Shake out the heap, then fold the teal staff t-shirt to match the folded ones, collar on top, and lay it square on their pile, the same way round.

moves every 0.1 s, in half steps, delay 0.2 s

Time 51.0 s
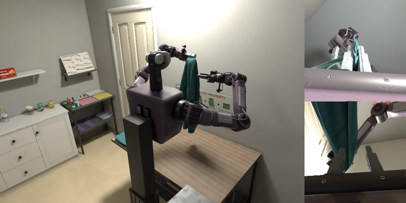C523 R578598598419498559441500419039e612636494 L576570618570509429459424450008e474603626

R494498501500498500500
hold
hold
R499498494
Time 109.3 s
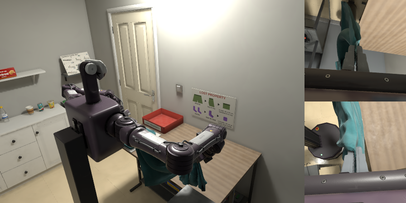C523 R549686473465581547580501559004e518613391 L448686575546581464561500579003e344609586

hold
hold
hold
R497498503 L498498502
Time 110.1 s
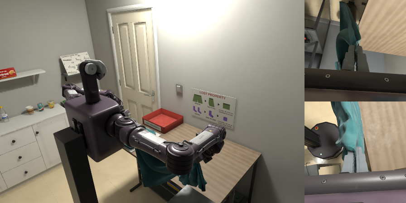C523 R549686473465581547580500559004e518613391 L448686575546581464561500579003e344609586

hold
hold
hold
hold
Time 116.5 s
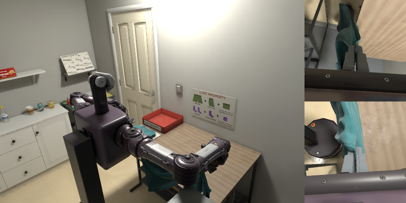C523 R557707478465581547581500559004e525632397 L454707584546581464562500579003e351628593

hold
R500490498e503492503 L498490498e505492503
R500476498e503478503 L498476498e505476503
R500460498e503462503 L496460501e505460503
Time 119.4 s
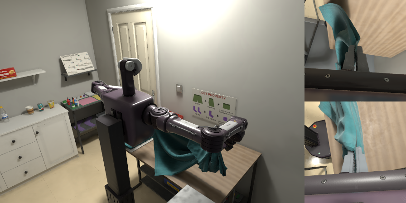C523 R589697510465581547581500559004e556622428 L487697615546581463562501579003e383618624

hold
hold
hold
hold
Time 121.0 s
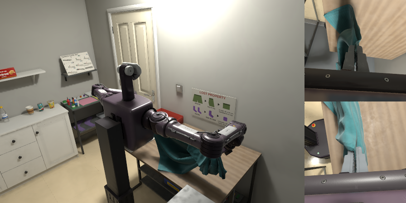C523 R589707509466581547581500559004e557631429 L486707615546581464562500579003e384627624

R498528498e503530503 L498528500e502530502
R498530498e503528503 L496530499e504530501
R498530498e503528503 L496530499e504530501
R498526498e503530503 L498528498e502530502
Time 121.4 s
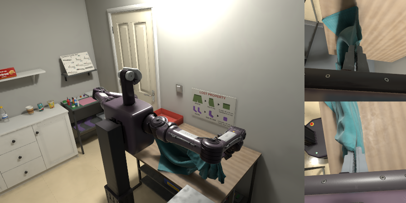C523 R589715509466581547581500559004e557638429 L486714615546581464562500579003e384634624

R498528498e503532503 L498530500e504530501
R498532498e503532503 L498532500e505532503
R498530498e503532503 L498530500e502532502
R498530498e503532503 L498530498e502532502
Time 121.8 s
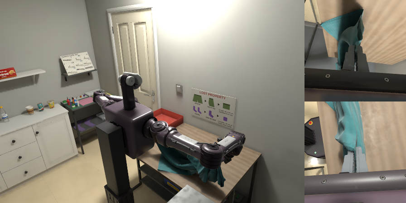C523 R589722509466581547581500559004e557645429 L486721615546581464562500579003e384641624

R498532498e503532503 L496532499e502532502
R498532498e503532503 L496532499e502532502
R498530498e503532503 L498530500e502532502
R498528500e503532503 L498530500e504532501
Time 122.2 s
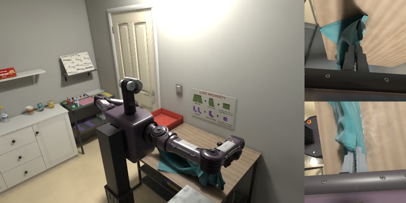C523 R589729509466581547581500559004e557652429 L486729615546581464562500579003e384648624

R498530498e503532503 L498532500e504532501
R498532498e503532503 L498532498e502532502
R500532498e503532503 L498532498e502532502
R500532500e503532503 L498532500e502534502
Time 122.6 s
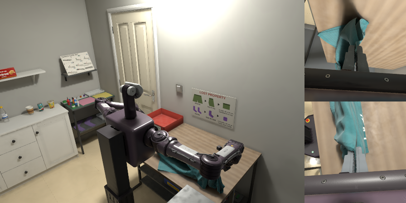C523 R588737509466581547581500559004e557660429 L486736615546581464562500579003e384656624

R498532500e503534503 L498532500e502534502
R498526498e502536502 L498528498e502534500
R498516498e500530502 L498518498e500530500
R498506498e502516500
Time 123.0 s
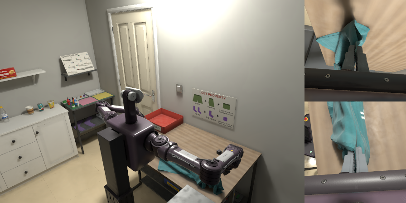C523 R589744509466581547581500559004e557668429 L486743615546581464562500579003e384664624

hold
hold
hold
hold
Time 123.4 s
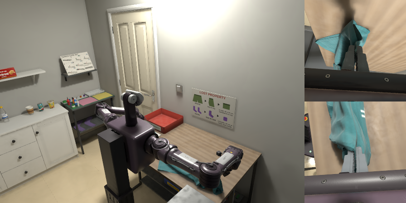C523 R589745509466581547581500559004e557670428 L486744615546581464562500579003e383666624

B501500500
B507500500
B518500500
B530500500
B539500500
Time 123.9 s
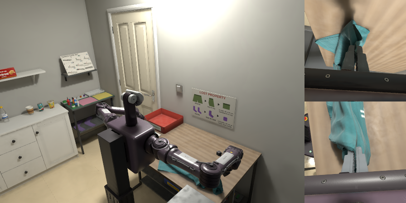C523 R589744510466581548581500559004e559670431 L487744616546581464562500579003e386666627

B544500500
B543500500
B537500500
B527500500
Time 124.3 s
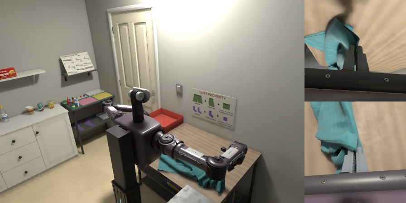C523 R603745523465581547581500559004e573670444 L501745629546581463562501579003e399666640

R492494493 B515500500
hold
hold
hold
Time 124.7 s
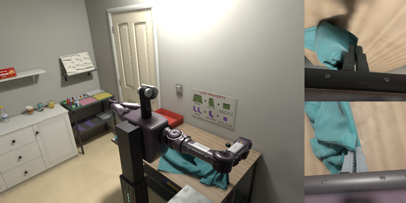C523 R610745530465581547581500559004e578670449 L508744636546581463562501579003e404666645

hold
hold
hold
hold
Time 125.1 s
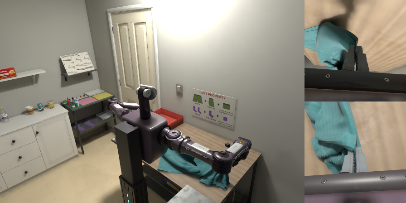C523 R609745530466581547581500559004e578670449 L507744635546581464562500579003e404666645

hold
hold
hold
hold
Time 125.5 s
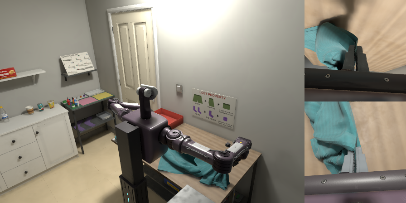C523 R610745530466581547581500559004e578670449 L507744636546581464562500579003e404666645

hold
hold
R503498503 L501500504
R508500510500500498500 L508502510502500500500
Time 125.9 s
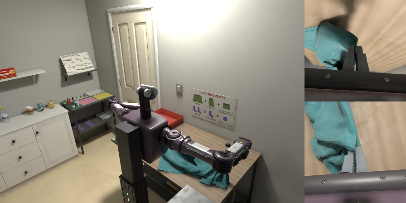C523 R610745530466581547581500559004e578670449 L507744636546581464562500579003e404666645

R517502523499498496500 L519504523504502501500
R527506533499498494500 L526506535504502501500
R535508542498498492500 L533508542506502501500
R539508547498496492500 L539510547508502500500
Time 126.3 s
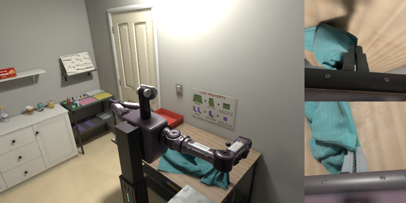C523 R613745534467582547580499559004e582669454 L511745639545582465562499578003e410664648

R541508547498496492500 L539510547508502500500
R540510545500498492500 L539512547508502500500
R540512545500498492500 L539512547508502500500e561490518
R540512545498498492500 L538512545508502500500e559488516
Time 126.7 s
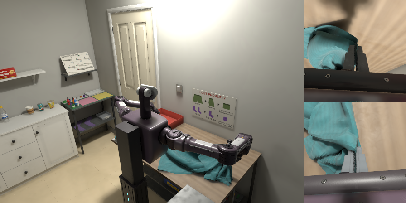C523 R622748544470584545579496561004e590668465 L520748650544584468564495577003e421663653

R540514545498498492500 L539512547508502500500
R540514545500498490500 L538514545508502498500
R540514545502498489500 L540516545510502498500
R540514545504498489500 L540516545509502496500
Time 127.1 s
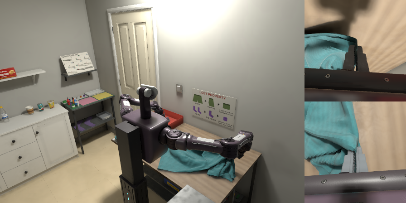C523 R632751554473586544577492563004e595668477 L529751660543586472565491575003e434661656

R542516544502498489500e518502566 L540516545509500496500
R542518544502498489500 L538520545510500498500
R542518544504498489500 L538520545510502498500
R539522541502500491500 L540520545509502496500
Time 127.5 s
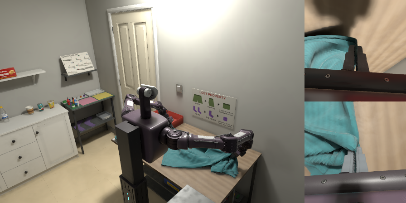C523 R641755565479587545575485564004e599669490 L539755671545587478566485574003e445663657

R539522541502500489500 L540522543509500496500
R539522541502498489500 L537522541509500496500
R537522537502498491500 L535520538509502496500
R529518533502500491500 L527518533508502498500
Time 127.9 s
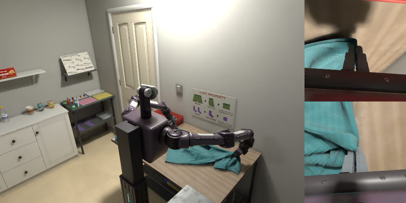C523 R651761575484587546573479565004e599673506 L548761681546587483567479572003e457667656

R519512521503500493500 L519512523506500499500
R510504510501500496500 L511504512
R503500503
L498500498502500500500
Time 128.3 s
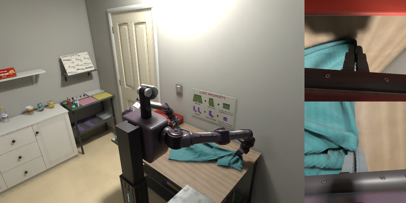C523 R658765581487587547572475565004e598677516 L555765687547587486567475570003e464670655

hold
hold
hold
hold
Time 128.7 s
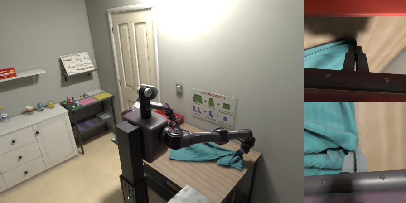C523 R658765582488587547572475565004e597678517 L555765687547587487567474570003e464671655

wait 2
R496498499 L498500500
R496502499498500498500 L500502500500500502500
R496508501496500499500 L502506502501498504500
R497512505494502499500 L505510503499498506500
R497512507494502499500 L504514501499498506500
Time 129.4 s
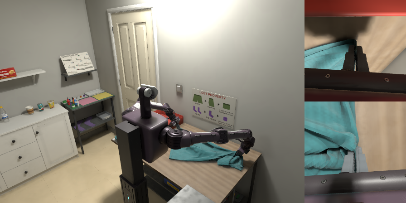C523 R658766582488588546572476565004e597678520 L555766688546588488567475570003e466671654

R497510505494500499500 L506512501501498506500
R495506503496500499500 L502508500501500506500
R494502501 L500502498
R495500497498502498500 L498500498
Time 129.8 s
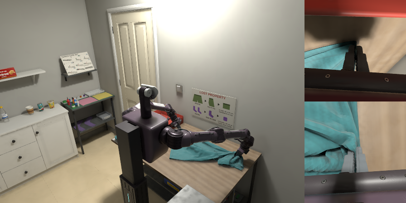C523 R659769584488590542572479566004e594681526 L557769688541590488568479570003e472673652

hold
hold
hold
hold
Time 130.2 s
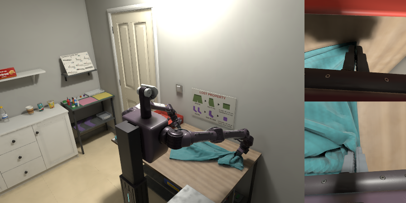C523 R659769584489590541573479566004e594682527 L557769688541590488568479570003e472673652

L499498496
hold
L497498497
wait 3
R493498497502500500530
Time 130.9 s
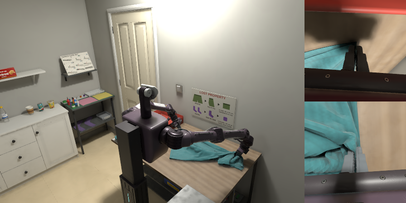C523 R659769584489590541573479566004e594682527 L557769688541590488568479570003e472673652

hold
hold
hold
hold
hold
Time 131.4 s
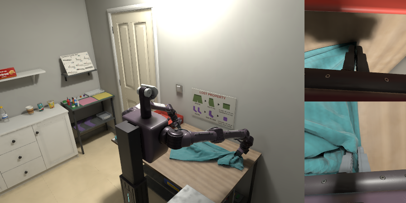C523 R659769584489590542573479565024e594682527 L557769688541590488568479570003e472673652

hold
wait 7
R491496494
R489496494
R491496494
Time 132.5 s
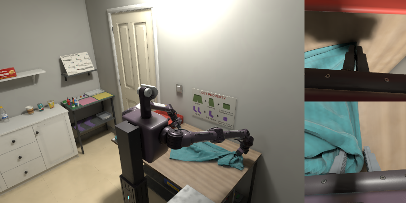C523 R659769584489590542573479565034e594681526 L557769688541590488568479570003e472673652

hold
hold
R495488495
R496476493
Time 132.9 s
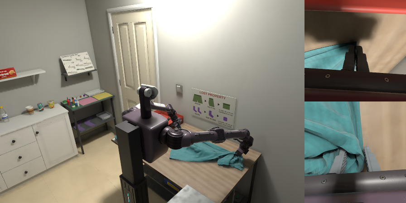C523 R658769583489590542573479565034e595681525 L557769688541590488568479570003e472673652

R501458487
R507444484
R506436482498500498500
R506434480495500497500
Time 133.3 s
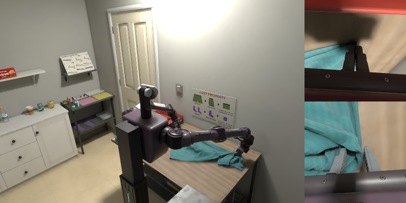C523 R660763582489590542573478565034e596676522 L557769688541590488568479570003e472673652

R502438473489500494500
R497442466482502492500
R487444458479504490500
R479448449479504490500
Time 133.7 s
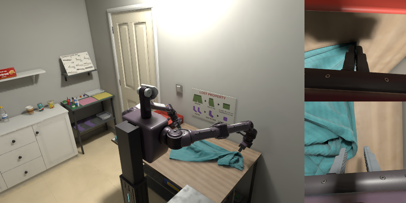C523 R662749577492593536572480566034e598665518 L557769688541590488568479570003e472673652

R469450441479504490500
R462452436478504492500e496456444
R456456430478502492500e492458444
R452462426479502490500
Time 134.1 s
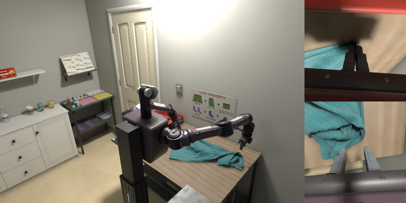C523 R658738566501598521573485567034e598654502 L557769688541590488568479570003e472673652

R448468429482502492500
R452476437484502493500
R464484455487502497500
R478490472491502498500
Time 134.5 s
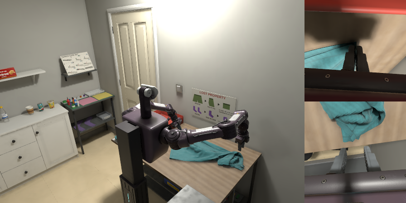C523 R647730550508599507573489567034e595650486 L557769688541590488568479570003e473673652

R489496488
hold
R496498499
hold
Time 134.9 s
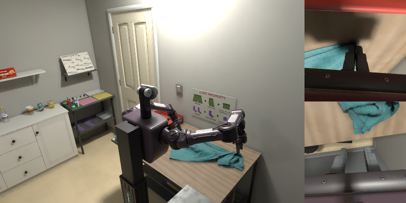C523 R644728545510599502574491567034e595649483 L557769688541590488568479570003e473673652

R496498499
hold
R498500500
R500500502
hold
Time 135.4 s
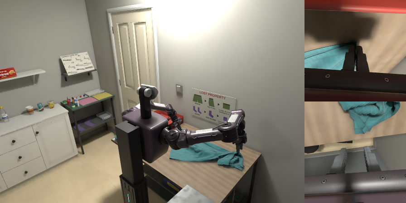C523 R644729545510599502574491567034e595649483 L557769688541590488568479570003e473673652

hold
hold
R494502499502498498506
R490506502505498497500
R484514503509496494500
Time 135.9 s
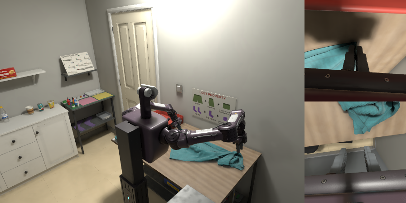C523 R644729545510599502573491567034e595650483 L557769688541590488568479570003e473673652

R478524505512492491500
R473530506516488490500
R469534507518488488500
R467534509520488488500
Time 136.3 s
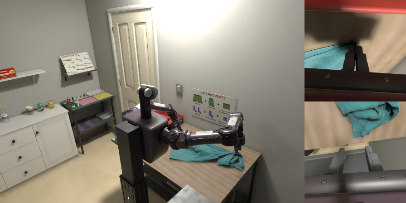C523 R641733546515598510569482570040e593654474 L557769688541590488568479570003e473673652

R467534509520488488500
R469534509520488488500
R469534509520488488500
R467534507520488488500
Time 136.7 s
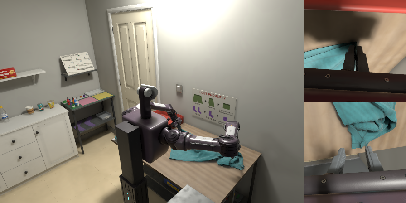C523 R634742548523594526560466572040e588662462 L557769688541590488568479570003e473673652

R467532507520488488500
R469532509519488486500
R469532509517490486500
R469530507516490488500
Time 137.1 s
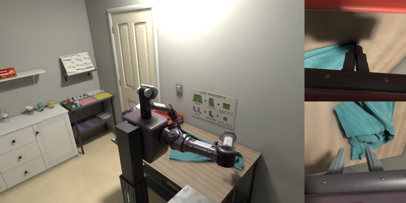C523 R627749550528586542549450571040e581669453 L557769688541590488568479570003e473673652

R473524506514490491500
R480516504511494494500
R488508501507496496500
R494502499
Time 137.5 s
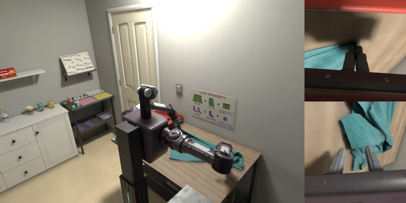C523 R622756552532579553540438568040e577671448 L557769688541590488568479570003e473673652

hold
hold
R498500500500500500496
R498502502
R499504504
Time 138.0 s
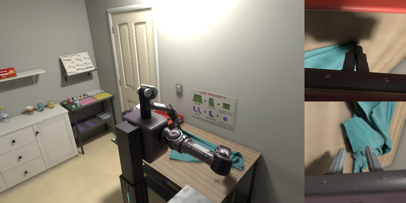C523 R621757552532577556538436567040e576672448 L557769688541590488568479570003e473673652

R499506506
R499508506
R499508506
R499506506
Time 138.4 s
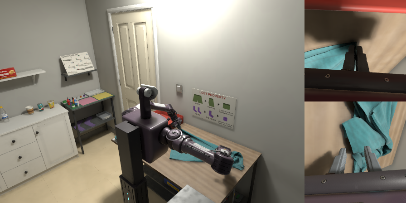C523 R621758553532577556538436567036e578671450 L557769688541590488568479570003e473673652

R499506506
R499506506
R499506506
R499506504
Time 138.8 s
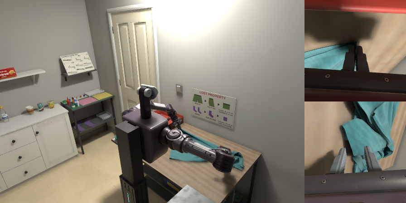C523 R622760555532577556538436567036e581670452 L557769688541590488568479570003e473673652

R499506504
R499506506502500498500
R499506506
R499506506e509502514
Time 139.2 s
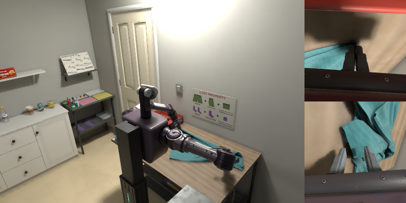C523 R622762556532577556538436567036e582670454 L557769688541590488568479570003e473673652

R499508506e509504514
R499508506e509502514
R499506506e510500516
R499506506e511500514
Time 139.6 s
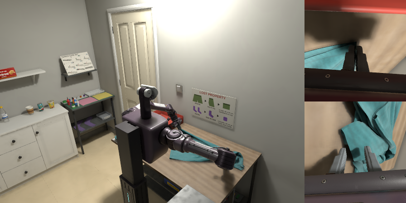C523 R622764558532576556538435566036e584671456 L557769688541590488568479570003e473673652

R499506506e510504516
R501506506
R499508504
R499506506
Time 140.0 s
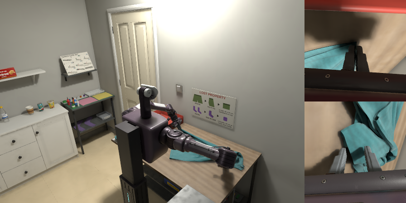C523 R623766559532576556538435566036e585671458 L557769688541590488568479570003e473673652

R499506506
R499506506
R499506504
R498502502
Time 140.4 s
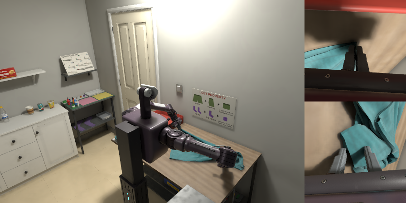C523 R623768561532576556538435566036e587672460 L557769688541590488568479570003e473673652

hold
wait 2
R498498500500500500490
R498498500500500500490
R498498498500500500490
